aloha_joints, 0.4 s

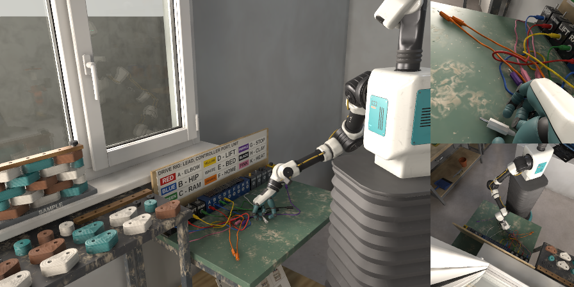R joints -25 40 98 61 -34 -9, 304 -371 4, -3 28 -96, 100 9 0, 16, tips 17 24 107, 17 67 108, 6 43 75, -9 40 66, -22 39 60. Torso joints 385. Base. Camera 685 920 783, -13 -94 -30, -99 15 -4
[-0.433, 0.703, 1.705, 1.065, -0.598, -0.161, 0.17, 0.017, 0.024, 0.107, 0.017, 0.067, 0.108, 0.006, 0.043, 0.075, -0.009, 0.040, 0.066, -0.022, 0.039, 0.060, 0.385, 0.000, 0.000, 0.000]

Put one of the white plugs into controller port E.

[-0.420, 0.682, 1.682, 1.067, -0.601, -0.189, 0.08, 0.017, 0.030, 0.107, 0.018, 0.059, 0.108, 0.006, 0.043, 0.075, -0.009, 0.040, 0.067, -0.021, 0.038, 0.059, 0.385, 0.000, 0.000, 0.000]
